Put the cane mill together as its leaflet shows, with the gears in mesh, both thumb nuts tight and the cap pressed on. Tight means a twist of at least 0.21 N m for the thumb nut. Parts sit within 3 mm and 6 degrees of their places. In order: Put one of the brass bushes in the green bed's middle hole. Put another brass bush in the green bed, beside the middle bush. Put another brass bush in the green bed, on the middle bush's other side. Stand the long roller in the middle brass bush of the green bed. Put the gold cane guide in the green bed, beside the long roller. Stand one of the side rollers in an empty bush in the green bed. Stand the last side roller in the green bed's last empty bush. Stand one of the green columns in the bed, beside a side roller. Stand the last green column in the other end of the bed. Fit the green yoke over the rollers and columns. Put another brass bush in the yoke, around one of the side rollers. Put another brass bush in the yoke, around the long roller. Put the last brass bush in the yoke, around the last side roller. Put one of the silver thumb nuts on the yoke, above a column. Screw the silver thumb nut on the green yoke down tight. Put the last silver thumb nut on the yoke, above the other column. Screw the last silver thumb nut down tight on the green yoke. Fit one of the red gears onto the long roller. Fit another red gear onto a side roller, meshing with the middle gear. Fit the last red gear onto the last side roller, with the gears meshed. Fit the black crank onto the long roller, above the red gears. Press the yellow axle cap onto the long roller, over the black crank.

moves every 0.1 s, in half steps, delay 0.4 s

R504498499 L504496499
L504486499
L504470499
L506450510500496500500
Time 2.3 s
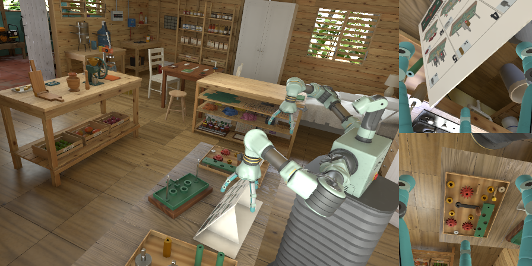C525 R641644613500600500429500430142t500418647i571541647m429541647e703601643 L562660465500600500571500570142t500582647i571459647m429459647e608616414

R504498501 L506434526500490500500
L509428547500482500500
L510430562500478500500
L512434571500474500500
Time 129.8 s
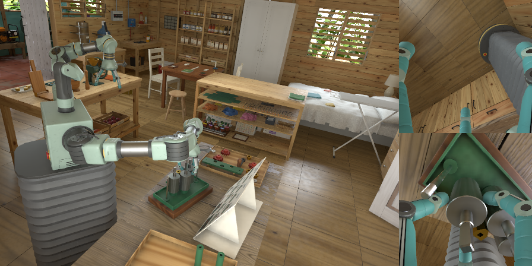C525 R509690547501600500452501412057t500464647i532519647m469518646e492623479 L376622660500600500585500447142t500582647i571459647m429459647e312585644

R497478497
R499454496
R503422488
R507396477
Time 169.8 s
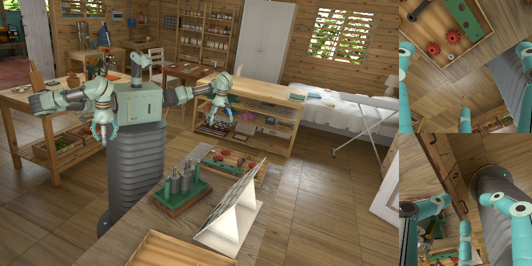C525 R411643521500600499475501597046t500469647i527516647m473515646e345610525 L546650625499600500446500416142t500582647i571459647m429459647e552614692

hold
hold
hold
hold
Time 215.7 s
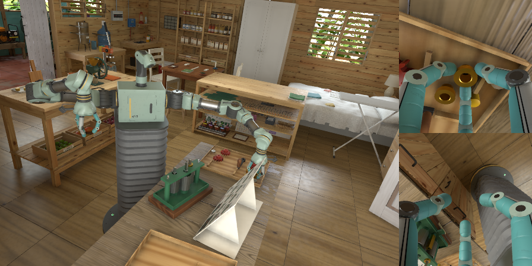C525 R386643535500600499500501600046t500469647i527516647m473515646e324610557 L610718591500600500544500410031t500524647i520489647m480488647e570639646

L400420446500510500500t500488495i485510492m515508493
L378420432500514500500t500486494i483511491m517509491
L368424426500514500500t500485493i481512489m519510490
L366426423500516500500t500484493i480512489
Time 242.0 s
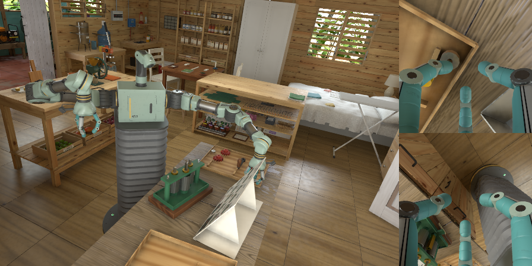C525 R386643535500600500500500600046t500469647i527516647m473515646e324610557 L602715571500600500557500418042t500529647i526485647m475486646e566639629

L481504504i499498501
L482502506
L479502509
L477502511
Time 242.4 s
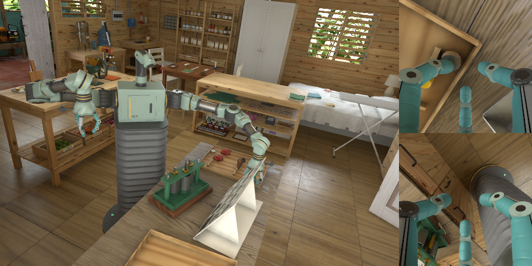C525 R386643535500600499500501600046t500469647i527516647m473515646e324610557 L601717571500600500557500418041t500529647i526487646m475486646e566639631

L475502511i497498500
L477500511i497499500
L477498511e504490509
L477494511i500501500e504488509
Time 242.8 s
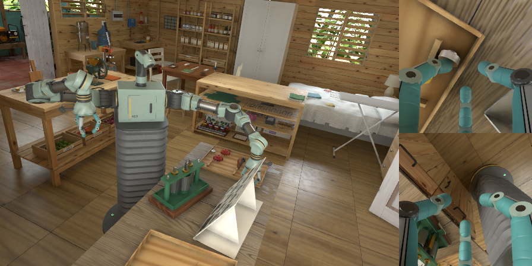C525 R386643535500600500500500600046t500469647i527516647m473515646e324610557 L597717572500600500558500418043t500529647i527486647m475486646e567639634

L477494511e500492508
L476496513
L476496513
L476498513
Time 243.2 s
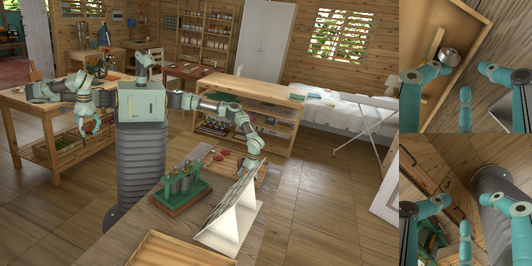C525 R386643535500600500500500600046t500469647i527516647m473515646e324610557 L594718574500600500557500418041t500529647i524484647m475486646e568638637

L478498513
L478496513
L480496516
L481496518
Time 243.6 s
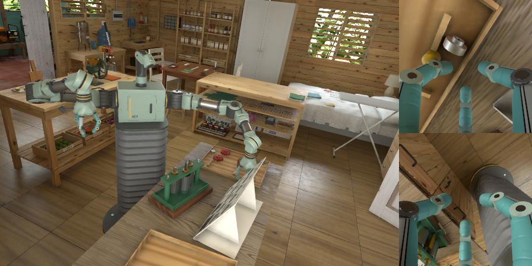C525 R386643535500600499500501600046t500469647i527516647m473515646e324610557 L590718575500600500557500418041t500529647i525485647m475486646e569637640

L485498521
L485498519
L485496519
L488496518
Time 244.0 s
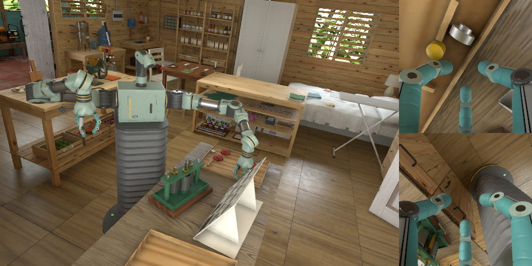C525 R386643535500600499500501600046t500469647i527516647m473515646e324610557 L586718577500600500557500418041t500529647i525485647m475486646e569637643

L490496514
L493496511
L499488512
L504482517
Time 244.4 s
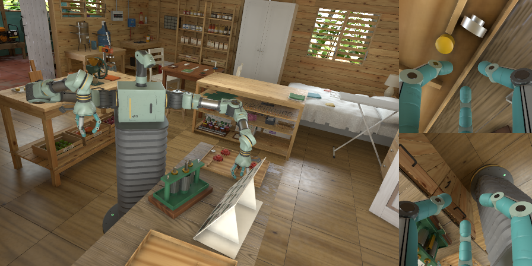C525 R386643535500600499500501600046t500469647i527516647m473515646e324610557 L584718581500600500557500418041t500529647i525485647m475486646e570637647

L512482527
L516490537m501499500
L515504532
L508514520
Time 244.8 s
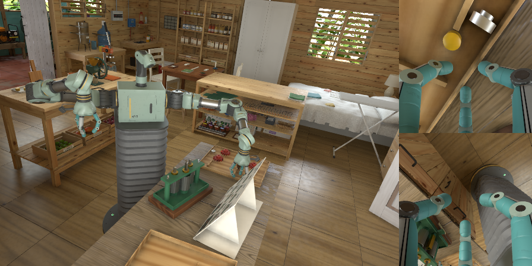C525 R386643535500600499500501600046t500469647i527516647m473515646e324610557 L583717583500600500557500418042t500529647i525485647m475486646e570636649

L503522507
L498522501
hold
L496504501
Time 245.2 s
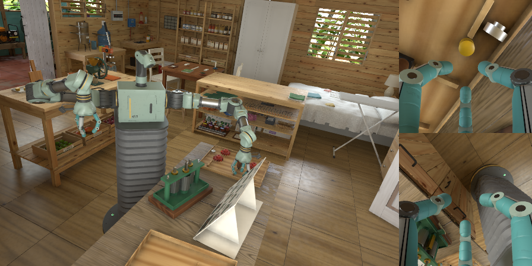C525 R386643535500600499500501600046t500469647i527516647m473515646e324610557 L586716588500600500557500418042t500529647i525485647m475485647e571636654

hold
hold
hold
hold
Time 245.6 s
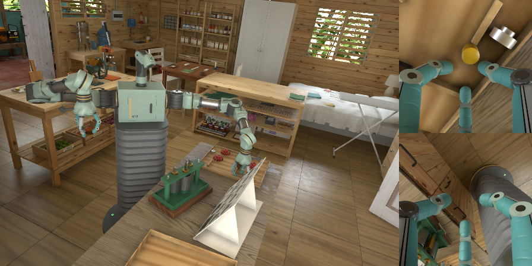C525 R386643535500600500500500600046t500469647i527516647m473515646e324610557 L586720589500600500557500418042t500529647i525485647m475485647e571638654

hold
L496496501
hold
L496494501
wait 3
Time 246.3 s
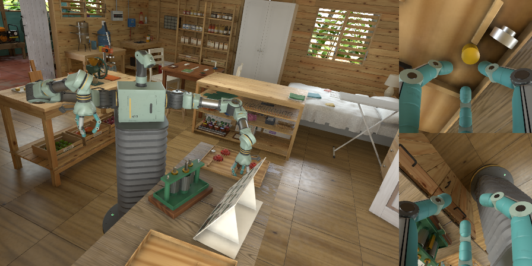C525 R386643535500600499500501600046t500469647i527516647m473515646e324610557 L586720589500600500557500418042t500529647i525485647m475486647e571638654

L498478501
L498456501
L496428501
L494412501
L494416501
